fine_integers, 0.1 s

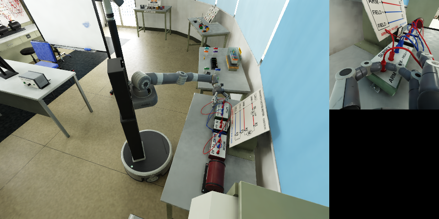R 776 -88 74, -4 -95 -32, -100 3 2, 6, tips 0 -18 157, 30 94 176, 0 12 161, -30 94 176. Base. Camera -4 -1008 1062, 16 70 -70, 97 -25 -3
77559,-8829,7393,14240,-14506,9979,613,0,-1755,15715,3034,9439,17618,0,1187,16060,-3034,9442,17623,0,0,0

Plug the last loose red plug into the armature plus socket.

77571,-8798,7474,14239,-14516,9987,834,0,-2255,15815,3034,12039,16018,0,1787,15860,-3034,11342,16523,0,-3,3
